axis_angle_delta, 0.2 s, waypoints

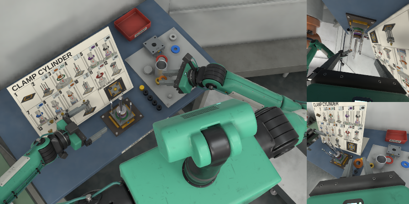R 486 -166 169, 59 57 -57, 69 -72 -1, 30. L 463 134 138, 26 -94 -21, 96 26 0, 110. Base. Camera -90 230 1436, 36 -22 -91, -46 -89 4

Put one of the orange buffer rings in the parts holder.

right position: 0.1 -3.6 -2.0; rotation: 0.00 0.02 -1.00 3.0; gripper: 2.7
left position: 0.0 0.0 0.0
base: 0.0 0.0 0.0
